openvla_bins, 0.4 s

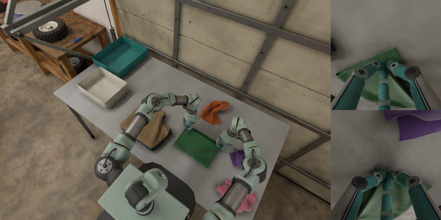R 352 229 1180, -19 64 74, -58 53 -61, 2, tips 0 -8 149, 7 4 147, -8 7 149. L 158 117 1256, -5 73 69, 58 -54 61, 0, tips 0 9 149, 6 -4 149, -3 -7 148. Base. Camera 1959, 0 -56 -83

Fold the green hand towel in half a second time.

128 128 128 128 128 128 8 128 112 131 142 136 133 112 137 134 128 128 128 128 128 128 5 128 144 132 145 118 134 112 117 134 128 128 128
